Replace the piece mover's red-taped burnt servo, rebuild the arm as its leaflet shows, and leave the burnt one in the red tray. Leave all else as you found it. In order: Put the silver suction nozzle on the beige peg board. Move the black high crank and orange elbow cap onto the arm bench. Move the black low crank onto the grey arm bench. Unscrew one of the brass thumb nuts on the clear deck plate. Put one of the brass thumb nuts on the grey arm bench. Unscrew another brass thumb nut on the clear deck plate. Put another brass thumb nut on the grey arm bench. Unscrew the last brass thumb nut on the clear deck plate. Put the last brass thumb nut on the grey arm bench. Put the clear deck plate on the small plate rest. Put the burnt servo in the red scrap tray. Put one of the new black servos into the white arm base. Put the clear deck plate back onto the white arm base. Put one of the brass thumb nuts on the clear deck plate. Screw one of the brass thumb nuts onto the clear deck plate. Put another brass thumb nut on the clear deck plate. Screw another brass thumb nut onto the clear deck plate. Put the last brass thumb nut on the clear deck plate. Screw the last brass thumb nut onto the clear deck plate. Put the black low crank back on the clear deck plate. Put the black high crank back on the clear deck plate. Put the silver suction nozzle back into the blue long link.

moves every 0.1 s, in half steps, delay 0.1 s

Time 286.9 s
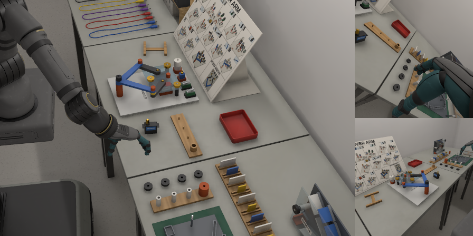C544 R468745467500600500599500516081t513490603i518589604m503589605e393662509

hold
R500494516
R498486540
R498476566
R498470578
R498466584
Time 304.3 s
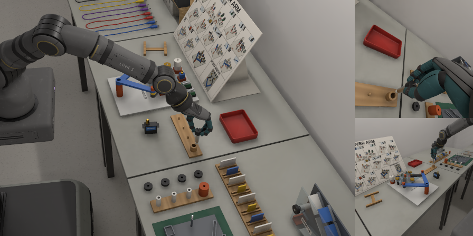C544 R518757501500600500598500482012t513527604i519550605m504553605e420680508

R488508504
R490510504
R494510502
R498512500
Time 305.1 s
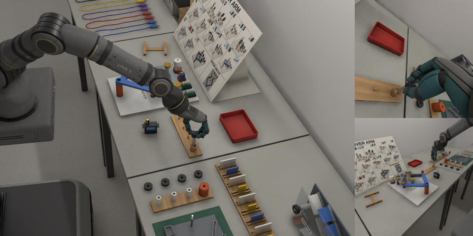C544 R516761502500600500598500482012t513527604i519550605m504553605e419679508

R502514500
R502514500
R502514500
R500516500
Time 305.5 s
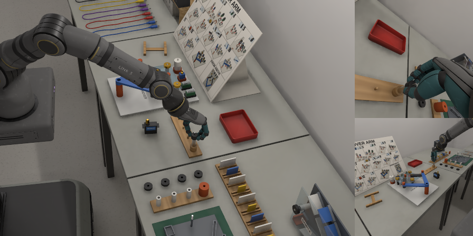C544 R516763502500600500598500481012t513527604i519550605m504552605e420680509

R500516500
R500516498
R500514498
R500500500
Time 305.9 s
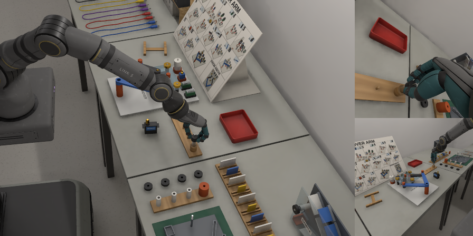C544 R516765502500600500598500482012t513527604i519550605m504552605e421681509

R500498500
hold
hold
hold
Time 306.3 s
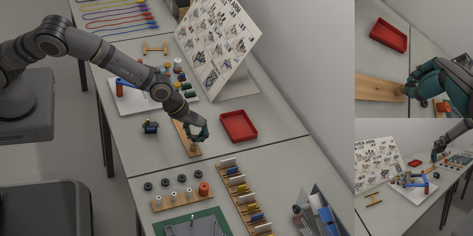C544 R516765502500600500598500482012t514527604i519550605m504552605e421681509

hold
Rt501513496i499493498m500494498
R500500498t500505499i499497499m500498499
Rt500499500i500501500m500501500
Rt500499500
Rt500498500i500502500m500502500
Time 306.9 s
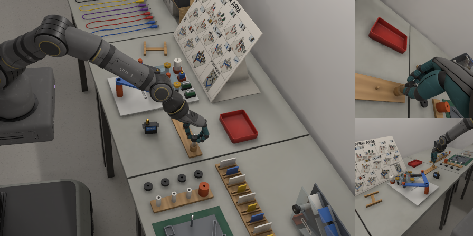C544 R516765501500600500598500482014t513525605i518551605m503553605e421681509

Rt500498500i500502500m500502500
Rt500496500i500505500m500505500
Rt500490500i500511500m500510500
Rm500508500
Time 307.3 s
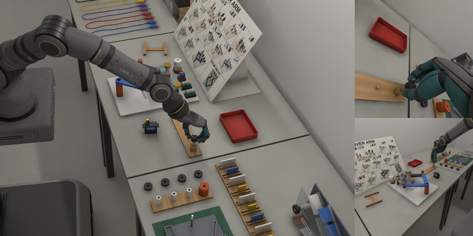C544 R516765501500600500598500482021t513522605i518554605m503557605e421681509

hold
Ri499503500
hold
hold
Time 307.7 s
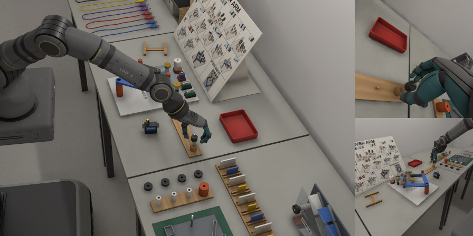C544 R516765501500600500598500482036t513515605i518563605m503564605e421681509

Ri500501500
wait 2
R500484500
R500470500
R498456500
R496452504
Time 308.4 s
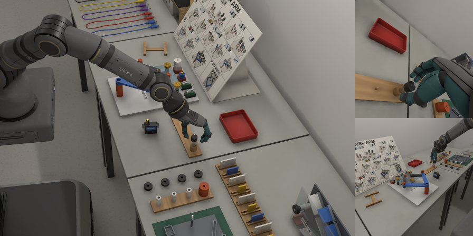C544 R516763501500600500598500482037t513514605i518564605m503564605e420680509

R484450520500496500500
R472452538500490500500
R460452554500486500500
R452456564500484500500
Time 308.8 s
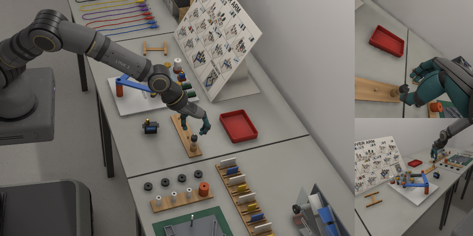C544 R514757503500600500599500483037t513514605i518564605m503564605e417676509

R446468576500482500500
R440482588502482500500
R434494596500480502500
R432498600500480502500
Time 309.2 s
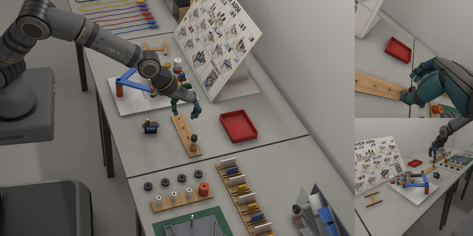C544 R505751516501600500600499493037t513514605i518564605m503564605e408668514

R430500600500480502500
R432498600502480502500
R432498600502480502500
R434498600500480500500
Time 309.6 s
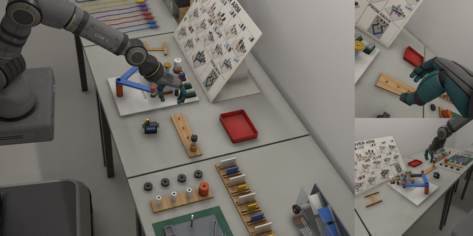C544 R496751530500600500600500502037t513514605i518564605m503564605e403664518

R434500602500480500500
R438500598500482500500
R454500572500486502500
hold
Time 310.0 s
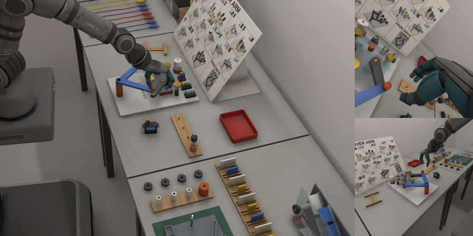C544 R486751545501600500599499513037t513514605i518564605m503564605e396661524

hold
hold
hold
hold
